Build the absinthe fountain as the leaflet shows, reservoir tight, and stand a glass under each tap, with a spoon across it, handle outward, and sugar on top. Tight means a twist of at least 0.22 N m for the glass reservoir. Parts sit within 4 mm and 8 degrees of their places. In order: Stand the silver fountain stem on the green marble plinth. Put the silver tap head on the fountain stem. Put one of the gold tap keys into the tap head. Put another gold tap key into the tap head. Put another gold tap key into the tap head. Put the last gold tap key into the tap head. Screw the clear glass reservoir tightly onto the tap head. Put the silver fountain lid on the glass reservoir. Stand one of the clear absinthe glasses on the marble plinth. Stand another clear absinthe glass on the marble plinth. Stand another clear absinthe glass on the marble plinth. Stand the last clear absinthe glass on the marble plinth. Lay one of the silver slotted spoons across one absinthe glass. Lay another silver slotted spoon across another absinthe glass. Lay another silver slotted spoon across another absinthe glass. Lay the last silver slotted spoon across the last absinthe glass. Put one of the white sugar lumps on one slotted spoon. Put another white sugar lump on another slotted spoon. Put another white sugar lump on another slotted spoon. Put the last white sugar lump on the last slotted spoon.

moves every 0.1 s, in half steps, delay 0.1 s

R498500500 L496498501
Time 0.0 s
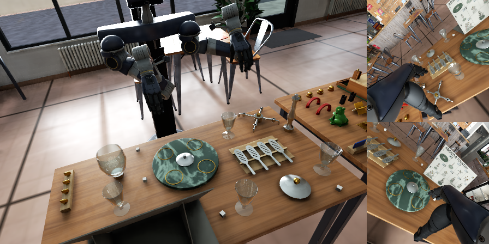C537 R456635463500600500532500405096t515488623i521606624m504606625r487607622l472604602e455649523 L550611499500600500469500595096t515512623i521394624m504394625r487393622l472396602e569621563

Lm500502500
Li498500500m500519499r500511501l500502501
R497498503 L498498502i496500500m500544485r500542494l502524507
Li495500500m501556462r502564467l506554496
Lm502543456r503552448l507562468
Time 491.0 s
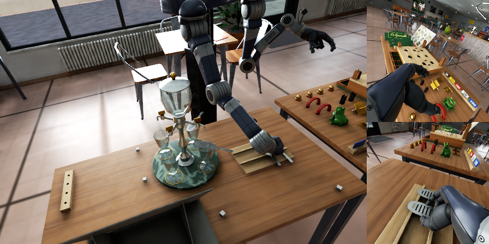C537 R574686432485589543594499534017t515524624i515569625m506543568r490540561l479540555e524626464 L661613527508557419400501490085t515504624i524404626m507404625r490460566l479461559e579643571

Rm500500497r500501497l500500498
hold
hold
R498492502m500501498r500501499l500501499
R498486502
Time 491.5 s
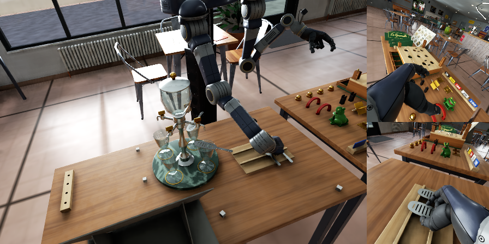C537 R574686432485589543594499534017t515524624i515569625m506543565r490541557l479540552e524626464 L661613527508557419400501490085t515504624i524404626m507404625r490460566l479461559e579643571

R500484502
R500486502m500501499r499501499l500501499
hold
hold
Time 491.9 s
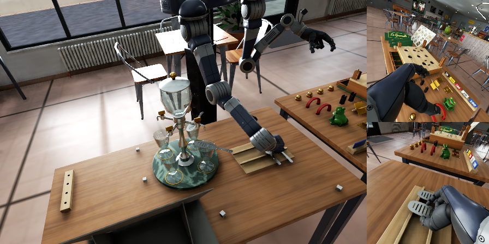C537 R575684432485589542594499534018t515524624i515569625m506545563r490542557l479541551e524627465 L661613527508557419400501490085t515504624i524404626m507404625r490460566l479461559e579643571

hold
R503490503500504500500
R507482505500508500500
R516470507500514500500
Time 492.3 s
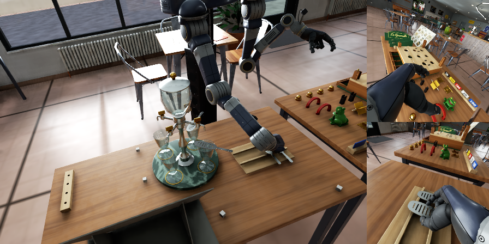C537 R575683432486589543594499533018t515524624i515569625m506545562r490542556l478542551e524627465 L661613527508558419400501490085t515504624i524404626m507404625r490460566l479461559e579643571

R520462508500520500500
R516468507500518500500
R509478504500512500500
R505488503
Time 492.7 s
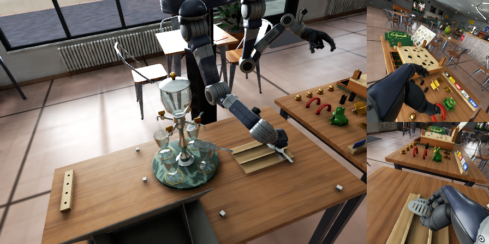C537 R579676434491589544598500521018t515524624i515569625m506545562r490542556l478542551e524630470 L661613527508557419400501490085t515504624i524404626m507404625r490460566l479461559e579643571

R500496502502502500500
hold
hold
B499500500
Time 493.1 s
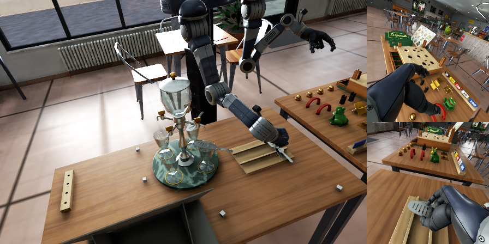C537 R579675434492589545598499518018t515524624i515569625m506545562r490542556l478542551e524630470 L661613527508558419400501490085t515504624i524404626m507404625r490460566l479461559e579643571

B492503500
B480508500
B466514500
B455518500
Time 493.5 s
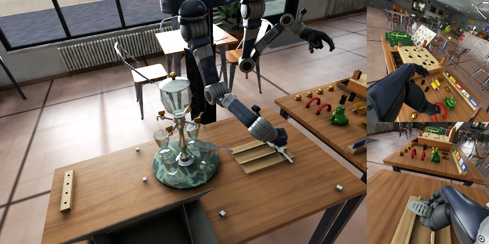C537 R578676436492589546598499518018t515524624i515569625m506545562r490542556l478542551e522630474 L660613529508558419400500490085t515504624i524404626m507404625r490460566l479461559e577643575

B448520501
R499496504498500500500 B447520501
B452519500
B460516500
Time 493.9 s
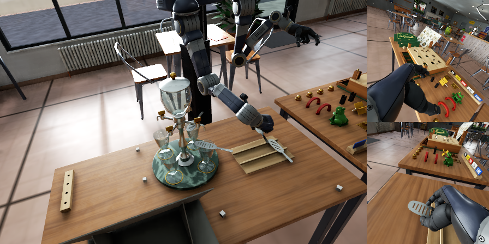C537 R570675460492589544598499519018t515524624i515569625m506545562r490542556l478542551e515631496 L652613554509557418401501490085t515504624i524404626m507404625r490460566l479461559e570643597

B472511500
B486505500
hold
hold
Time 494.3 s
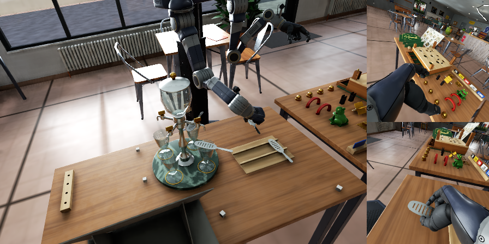C537 R566674473492589544598500519018t515524624i515569625m506545562r490542556l478542551e510630509 L648613567508557418400501490085t515504624i524404626m507404625r490460566l479461559e566643610

hold
hold
hold
hold
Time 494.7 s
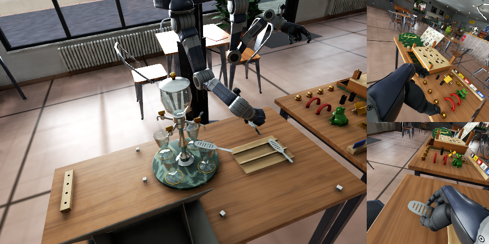C537 R566675472492589545598500519018t515524624i515569625m506545562r490542556l478542551e510630508 L648613565508558419400501490085t515504624i524404626m507404625r490460566l479461559e566643609

hold
hold
hold
R492492502500504500500
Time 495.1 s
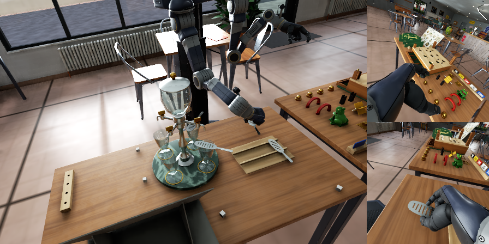C537 R566675472492589545598500519018t515524624i515569625m506545562r490542556l478542551e510630509 L648613565508558419401501490085t515504624i524404626m507404625r490460566l479461559e566643610

R486484501498510500500
R478474501498518500500
R469466498496524501500
R465460497496530501500
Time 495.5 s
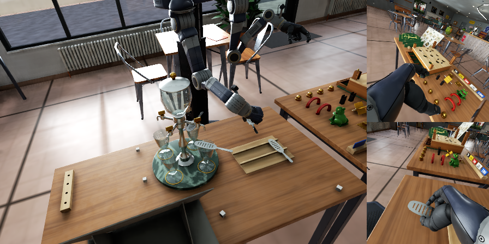C537 R564672472495590544599500511018t515524624i515569625m506545562r490542556l478542551e508633512 L648613565508557419400501490085t515504624i524404626m507404625r490460566l479461559e566643610

R463456498496532501500
R463454498498532500500
R463454498498532500500
R462454496496530501500
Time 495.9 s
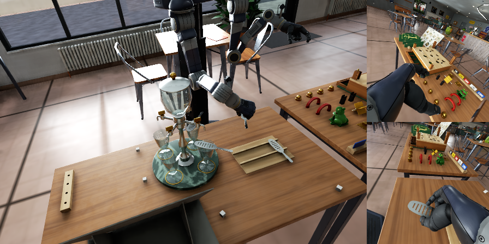C537 R557664471503591542600501491018t515524624i515569625m506545562r490542556l478542551e503637519 L648613565508557419400501490085t515504624i524404626m507404625r490460566l479461559e566643610

R462456496496530501500
R465458497496532501500
R463460500496532501500
R456462505498530500500
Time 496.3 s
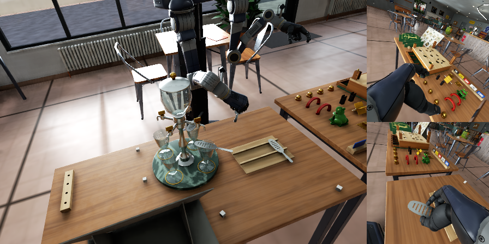C537 R549653470514592536593500464018t515524624i515569625m506545562r490542556l478542551e500640525 L648613565508557419400501490085t515504624i524404626m507404625r490460566l479461559e566643610

R445466512498530500500
R435474522498530500500
R427482530500530500500
R421486533500530500500
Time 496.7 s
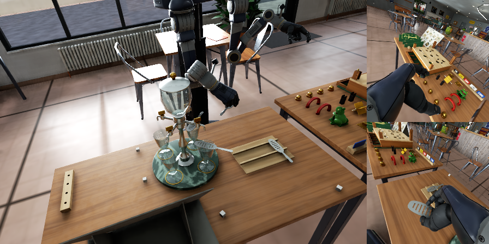C537 R538646472521593530582499443018t515524624i515569625m506545562r490542556l478542551e497642532 L648613565508557419400501490085t515504624i524404626m507404625r490460566l479461559e566643610

R419490534500530500500
R419492532502530500500
R420492527502530500500
R424494516502530500500
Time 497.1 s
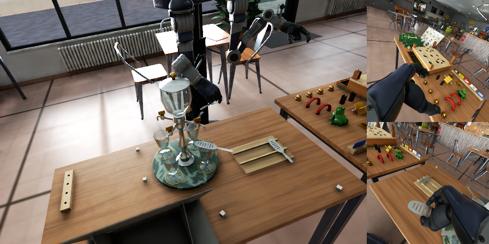C537 R521644479528593524567499426018t515524624i515569625m506545562r490542556l478542551e492643544 L648613565508557419400501490085t515504624i524404626m507404625r490460566l479461559e566643610

R429496503502530498500
R432498490501530496500
R435498481501530496500
R436500479501530494500
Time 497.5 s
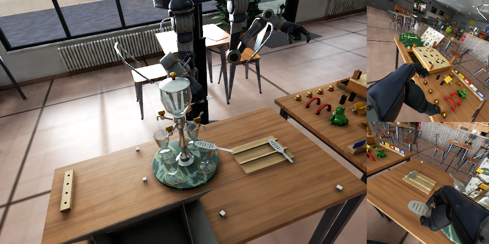C537 R505643479535592518548498412018t515524624i515569625m506545562r490542556l478542551e491643549 L648613565508557419400501490085t515504624i524404626m507404625r490460566l479461559e566643609

R436502479499532494500
R436502479499532496500
R438502478501532496500
R440504476501532494500
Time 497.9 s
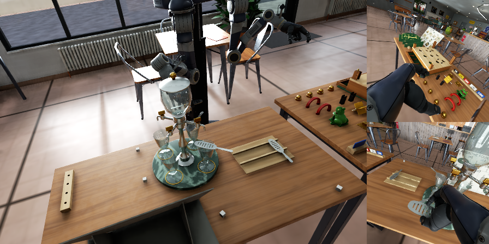C537 R493643475542590509529497404018t515524624i515569625m506545562r490542556l478542551e492643547 L648613565508557419400501490085t515504624i524404626m507404625r490460566l479461559e566643609

R440504476501532494500t500515496
R438502478501532496500
R436502479499532496500
R436502477499532494500
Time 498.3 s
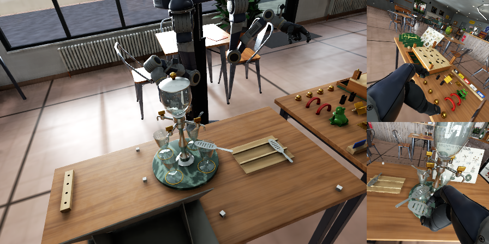C537 R479644468547588498502497400018t514524624i515569625m506545562r490542556l478542551e493643543 L648613565508558419400501490085t515504624i524404626m507404625r490460566l479461559e566643609

R438502476501530494500
R439502480501532496500
R441502482499532496500
R441500482499530496500
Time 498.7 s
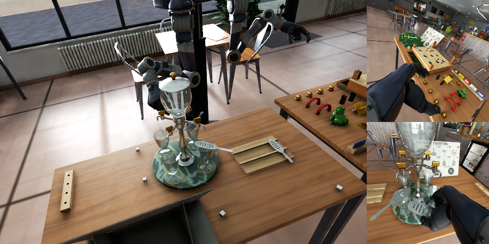C537 R465645462549586487478498402018t514524624i515569625m506545562r490542556l478542551e492643537 L648613565508558419400501490085t515504624i524404626m507404625r490460566l479461559e566643609

R444500477501528496500
R454502467502522498500
R464502457500516502500
R479504447502508508500
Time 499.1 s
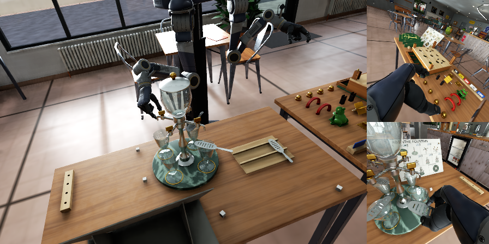C537 R454645456549585478459500409018t514524624i515569625m506545562r490542556l478542551e491642531 L648613565508557419400501490085t515504624i524404626m507404625r490460566l479461559e566643609

R489506441504500509500
R500506441504496509500
R509508445502496508500
R517510457501498506500
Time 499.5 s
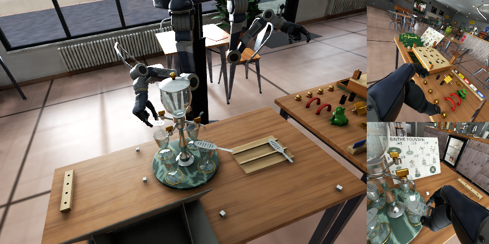C537 R450647445544587479457500410018t514524624i515569625m506545562r490542556l478542551e490639521 L648613565508558419400501490085t515504624i524404626m507404625r490460566l479461559e566643609

R522508471501498504500
R519506484
R514504491t502515497i502486497
hold
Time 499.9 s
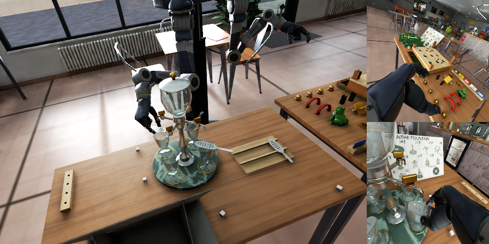C537 R454649436541589481459499409018t514524624i515569625m506545562r490542556l478542551e491639519 L648613565508558419400501490085t515504624i524404626m507404625r490460566l479461559e566643610

hold
hold
R500500502500500502500
R502502502500502502500
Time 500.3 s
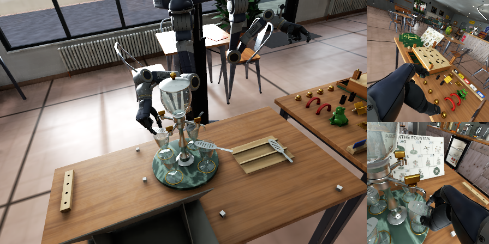C537 R455649436541589481459499409018t514525624i514570625m506545562r490542556l478542551e491639519 L648613565508558419400501490085t515504624i524404626m507404625r490460566l479461559e566643610

R504506501501502504500
R504510501501504504500
R506512501501504504500
R506512501501504506500
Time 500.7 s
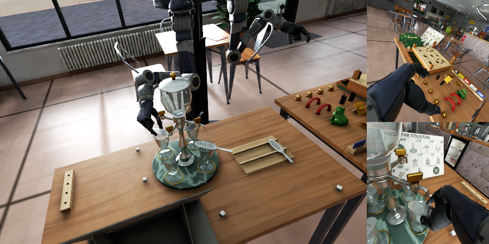C537 R456651435539590481458499409018t515525624i514570625m506545562r490542556l478542551e492639521 L648613565508558419400501490085t515504624i524404626m507404625r490460566l479461559e566643610

R504510501
R504506501500502502500
hold
hold
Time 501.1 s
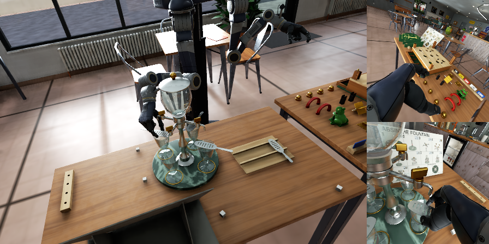C537 R457654435536591481455498411018t515525624i514570625m506545562r490542556l478542551e493640524 L648613565508558419400501490085t515504624i524404626m507404625r490460566l479461559e566643609

hold
Rt501507499i501492499
Rt500501500i500499500
Rt500499500i500502500
Rt500498500i500503500
